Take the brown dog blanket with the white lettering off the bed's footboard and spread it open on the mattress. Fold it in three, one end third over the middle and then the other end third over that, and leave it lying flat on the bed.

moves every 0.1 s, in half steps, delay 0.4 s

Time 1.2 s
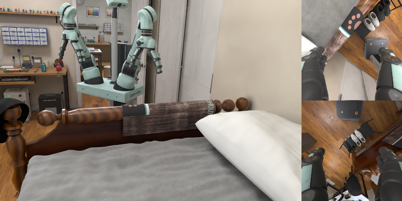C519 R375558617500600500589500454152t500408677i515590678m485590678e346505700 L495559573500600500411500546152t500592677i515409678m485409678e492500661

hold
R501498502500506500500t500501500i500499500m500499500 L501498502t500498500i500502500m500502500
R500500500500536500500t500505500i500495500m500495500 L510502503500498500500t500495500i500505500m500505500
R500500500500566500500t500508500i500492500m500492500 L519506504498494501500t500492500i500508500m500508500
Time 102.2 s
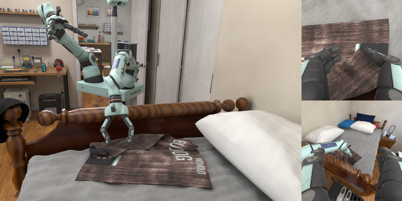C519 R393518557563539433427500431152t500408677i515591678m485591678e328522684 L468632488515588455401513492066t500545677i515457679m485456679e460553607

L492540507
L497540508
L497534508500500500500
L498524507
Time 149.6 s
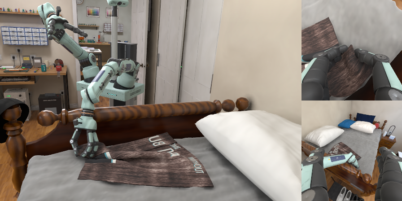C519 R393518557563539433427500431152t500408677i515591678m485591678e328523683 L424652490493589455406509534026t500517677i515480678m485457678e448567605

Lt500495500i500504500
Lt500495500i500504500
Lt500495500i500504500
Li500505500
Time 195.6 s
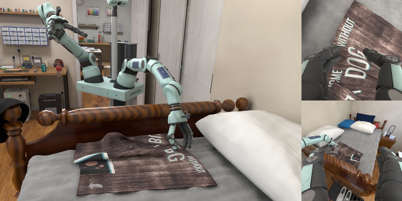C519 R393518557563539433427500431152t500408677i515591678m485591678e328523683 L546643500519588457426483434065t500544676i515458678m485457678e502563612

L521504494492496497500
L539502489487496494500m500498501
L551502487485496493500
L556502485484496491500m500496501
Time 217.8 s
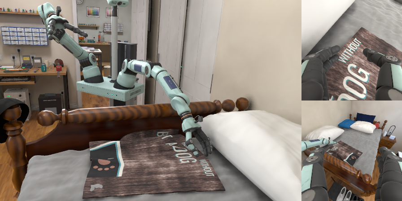C519 R394518556563539433427500431152t500408677i515591678m485591678e329523683 L569642490535566434427475436069t500545676i515457678m485448679e508569613

L395488506524530495500
L395488506525528497500
L394488504525528497500
L396488503522530496500
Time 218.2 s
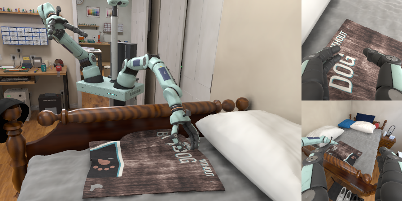C519 R394518556563539433427500431152t500408677i515591678m485591678e328523683 L549637491524575438415485449066t500545676i515457678m485456678e504557614

L394490504522530496500
L398492502519530495500
L400496497517532494500
L408500494509534490500
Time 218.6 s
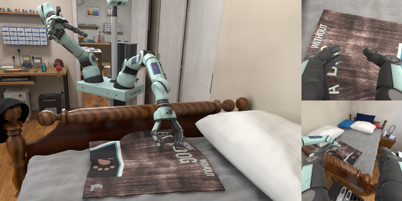C519 R393518556563539433427500431152t500408677i515591678m485591678e328523683 L526634492515584448406496466065t500545676i515457678m485457678e496553612

L417502489502534489500
L423504489498534488500
L425506488498536488500
L426506485496536489500
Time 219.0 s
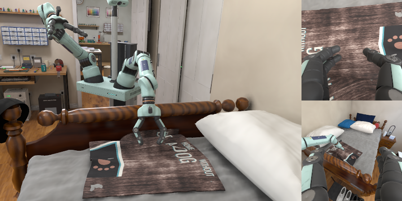C519 R393518557563539433427500431152t500408677i515591678m485591678e328523683 L504633493508590457401503489065t500545676i515457678m485457678e487554609

L426506485496534489500
L429506487496534489500e481506496
L427506487496534489500e481510494
L429506487495534487500e476512494
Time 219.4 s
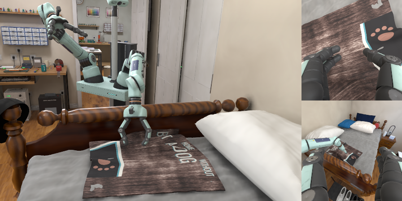C519 R393518557563539433427500431152t500408677i515591678m485591678e328523683 L487634490505590456402513515065t500545676i515457678m485457678e480554608

L426506485495534487500
L426504485496534489500
L429506487496534489500
L436508488496532489500
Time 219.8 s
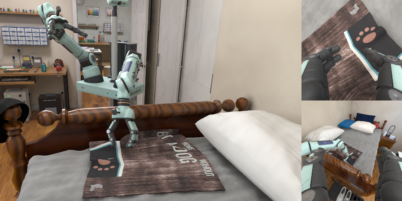C519 R393518557563539433427500431152t500408677i515591678m485591678e328523683 L471635487501588453410521538065t500545676i515457678m485457678e475555607

L445514491496526491500
L461524493498518494500
L479536495499512496500
L490544497
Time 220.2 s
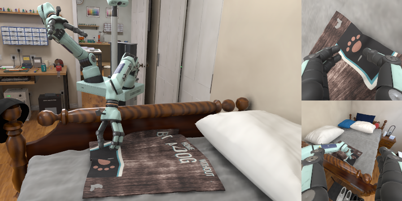C519 R393518557563539433427500431152t500408677i515591678m485591678e328523683 L455636484497587450425531559065t500545676i515457678m485457678e469559605

L497544499
L500536500
L500528500498500501500
L494516496496500501500
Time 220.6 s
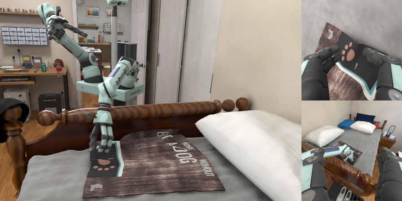C519 R393518557563539433427500431152t500408677i515591678m485591678e328523683 L446641482494586450437536569065t500545676i515457678m485457678e465565604

L486506492494502500500
L476504481490502502500
L464502473484504502500
L456502470480504503500t500502501
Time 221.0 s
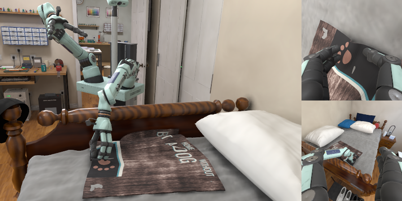C519 R393518556563539433427500431152t500408677i515591678m485591678e328523683 L446649482493586449437536569065t500545676i515457678m485457678e464570603

L456502468480504503500t500503501
R500500500 L458502469480504503500t500504501
L459504471480504503500
L466504479484502502500t500505501
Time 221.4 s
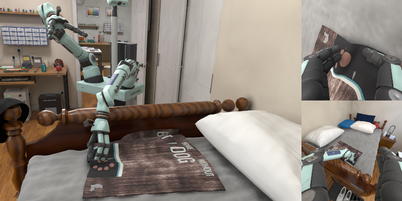C519 R394518557563539433427500431152t500408677i515591678m485591678e328523683 L442649479491582443438540567063t500542676i515457678m485457678e463571603

L477504485488500502500
L486504490
Lt500505501
L497506497498500501500t500506501
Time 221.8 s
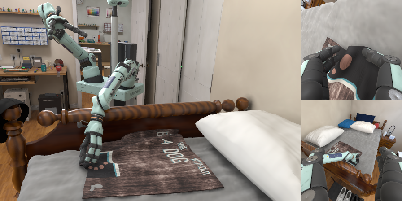C519 R394518557563539433427500431152t500408677i515591678m485591678e328523683 L434649472488573433439548563063t500542676i515457678m485457678e460574602

L497506499
hold
hold
Lt500506500
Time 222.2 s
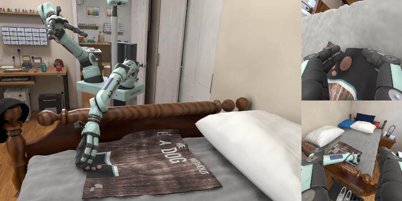C519 R394518557563539433427500431152t500408677i515591678m485591678e328523684 L431648470487570430439550561064t500543677i515457678m485457678e458575602

hold
hold
hold
Lt500506501
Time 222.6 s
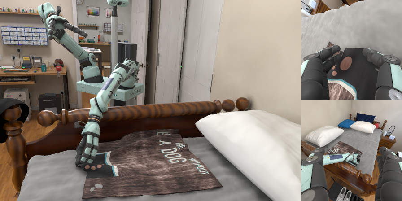C519 R394518557563539433427500431152t500408677i515591678m485591678e328523683 L431648470487570429439550561064t500544677i515457678m485457678e459575602

L496506501
L498506505504500499500
L498506511508500499500t500506501
L500508522512500498500
L503508529516500496500t500507501
R498500501 L502506533518500495500
